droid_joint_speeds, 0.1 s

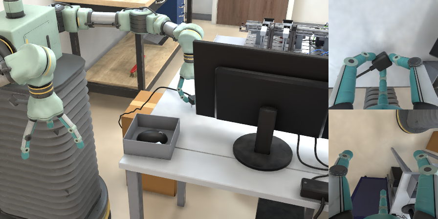R joints 117 73 -96 108 -125 133 103, 399 -422 988, 0 1 -100, 42 91 1, 142, tips 0 -82 147, 71 41 147, -71 41 147. L joints 91 13 -87 50 -120 101 -44, 670 97 873, 10 -12 -99, 63 -76 16, 35, tips 0 23 146, 24 -15 146, -22 -14 146. Torso joints 263. Camera 962 -1150 1622, -26 81 -53, 95 31 -1

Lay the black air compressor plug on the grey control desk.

[0.00, 0.00, 0.00, 0.00, 0.00, 0.00, 0.00, 0.00, 0.000, 0.000, 0.000, 0.000, 0.000, 0.000, 0.000, 0.000, 0.000, -0.04, -0.02, 0.00, -0.02, -0.01, -0.04, 0.01, 0.86, 0.000, 0.000, 0.000, 0.000, 0.000, 0.000, 0.000, 0.000, 0.000, 0.000]
